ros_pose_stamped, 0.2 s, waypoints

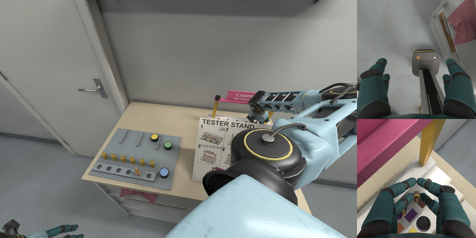R 117 -769 103, -13 -49 -86, -97 25 1, 0, tips 19 -8 129, 19 8 129, -19 14 131, -19 -13 131. L 383 149 119, 0 0 -100, 0 -100 0, 112, tips 19 66 131, 19 -66 131, -19 -66 131, -19 66 131. Base. Head -50 45. Camera 103 -65 666, 45 -55 -70, -77 -64 0
right_pose: {position: {x: 0.1169, y: -0.7689, z: 0.1028}, orientation: {x: 0.592, y: -0.762, z: 0.158, w: 0.209}}
right_gripper: {position: 0.0000}
right_thumb: {thumb_x: 0.0190, thumb_y: -0.0077, thumb_z: 0.1293}
right_index: {index_x: 0.0186, index_y: 0.0081, index_z: 0.1289}
right_middle: {middle_x: -0.0186, middle_y: 0.0138, middle_z: 0.1309}
right_ring: {ring_x: -0.0186, ring_y: -0.0127, ring_z: 0.1307}
left_pose: {position: {x: 0.3829, y: 0.1494, z: 0.1192}, orientation: {x: -1.000, y: 0.000, z: 0.001, w: 0.000}}
left_gripper: {position: 0.1117}
left_thumb: {thumb_x: 0.0186, thumb_y: 0.0661, thumb_z: 0.1310}
left_index: {index_x: 0.0186, index_y: -0.0661, index_z: 0.1310}
left_middle: {middle_x: -0.0186, middle_y: -0.0661, middle_z: 0.1310}
left_ring: {ring_x: -0.0186, ring_y: 0.0662, ring_z: 0.1310}
base: {forward: 0.0000, left: 0.0000, turn_left: 0.000}
head: {pan: -0.880, tilt: 0.778}

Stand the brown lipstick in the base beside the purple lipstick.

right_pose: {position: {x: 0.1179, y: -0.7699, z: 0.0927}, orientation: {x: 0.593, y: -0.762, z: 0.157, w: 0.209}}
right_thumb: {thumb_x: 0.0190, thumb_y: -0.0075, thumb_z: 0.1292}
right_index: {index_x: 0.0186, index_y: 0.0077, index_z: 0.1287}
right_middle: {middle_x: -0.0186, middle_y: 0.0066, middle_z: 0.1282}
right_ring: {ring_x: -0.0186, ring_y: -0.0056, ring_z: 0.1283}
left_pose: {position: {x: 0.3830, y: 0.1492, z: 0.1192}, orientation: {x: -1.000, y: 0.000, z: 0.001, w: 0.000}}
base: {forward: 0.0001, left: 0.0001, turn_left: 0.000}
